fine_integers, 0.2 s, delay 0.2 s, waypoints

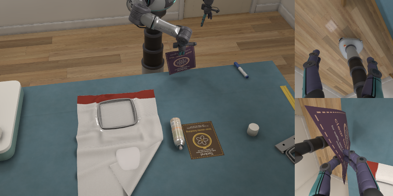R 334 -246 969, -27 36 -89, 63 -63 -45, 0, tips 0 -6 98, 8 3 98, -8 4 99. L 276 140 934, 0 0 -100, 0 -100 0, 83, tips 0 50 96, 8 -49 97, -8 -49 97. Camera 962 -1391 1939, -42 57 -71, 81 59 0
33421,-24554,96894,-24851,-10037,1676,0,0,-584,9848,760,327,9811,-760,381,9861,27575,13956,93382,-31414,-7,6,8320,0,5004,9598,760,-4933,9671,-760,-4933,9671

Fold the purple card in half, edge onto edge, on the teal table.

35996,-26392,93894,-24648,-9978,1797,8,0,224,9501,760,-173,9613,-760,-255,9582,27543,14013,93445,-31415,-8,4,8320,0,5004,9598,760,-4933,9671,-760,-4933,9671
